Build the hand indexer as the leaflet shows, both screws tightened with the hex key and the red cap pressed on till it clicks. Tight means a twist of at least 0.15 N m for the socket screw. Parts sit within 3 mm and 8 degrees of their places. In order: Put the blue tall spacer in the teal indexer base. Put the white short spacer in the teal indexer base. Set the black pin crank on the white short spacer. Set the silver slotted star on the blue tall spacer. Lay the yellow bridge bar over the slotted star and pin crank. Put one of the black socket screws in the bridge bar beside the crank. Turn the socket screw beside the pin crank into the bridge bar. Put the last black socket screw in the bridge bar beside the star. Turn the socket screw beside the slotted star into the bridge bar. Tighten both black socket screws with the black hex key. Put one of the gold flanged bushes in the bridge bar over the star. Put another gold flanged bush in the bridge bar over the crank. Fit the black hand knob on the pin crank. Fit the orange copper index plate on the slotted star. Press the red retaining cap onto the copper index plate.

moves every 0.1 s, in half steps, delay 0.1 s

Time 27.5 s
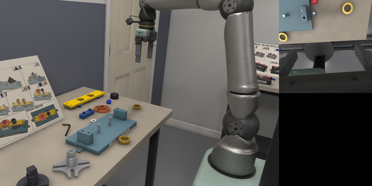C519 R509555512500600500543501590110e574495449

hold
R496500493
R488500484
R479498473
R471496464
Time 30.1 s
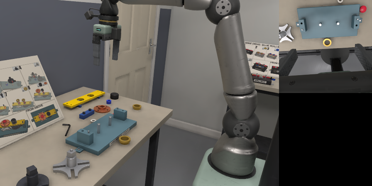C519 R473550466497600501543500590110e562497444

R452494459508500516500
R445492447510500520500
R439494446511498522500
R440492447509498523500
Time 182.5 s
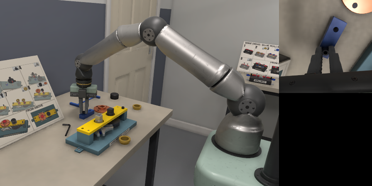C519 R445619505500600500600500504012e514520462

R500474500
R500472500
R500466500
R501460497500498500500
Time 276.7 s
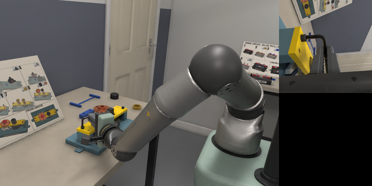C519 R462598451442500582501400500006e539527366

R499502498
hold
R500500500
R500502500500500500500
hold
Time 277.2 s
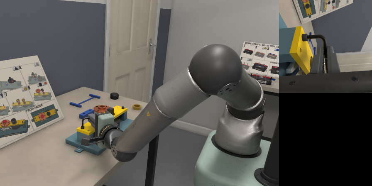C519 R462598450442500582500400500006e539527366

R500502500
R500502500
R500504500
hold
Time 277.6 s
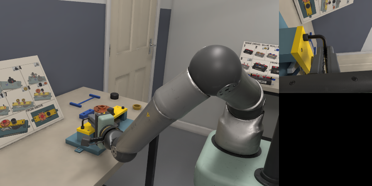C519 R462599450442500582500400500006e539528366

hold
hold
R500502500499502498500
hold
R500502500500502500500
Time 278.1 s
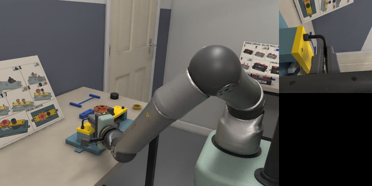C519 R462599450443501582500400501006e538528366

R502502499
R501502497502504499500
hold
R500502500499502498500
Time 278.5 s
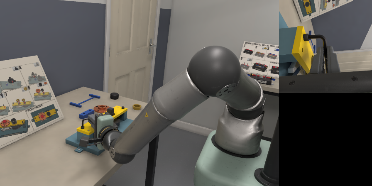C519 R463599450445500584500400500006e538528366

R500502500
R500502500499502498500
hold
R501502497500502500500
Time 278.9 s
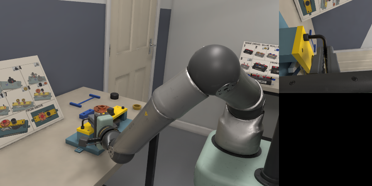C519 R463599450446500584500400500006e538528366

R501502497500504500500
hold
hold
R501502497500502500500
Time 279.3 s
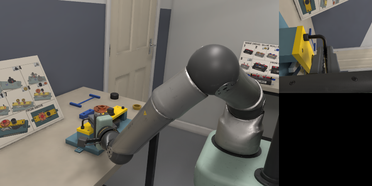C519 R463599450448500585500400500006e538528367

R502502499
R502502499499502498500
R501502497499504498500
R502502499
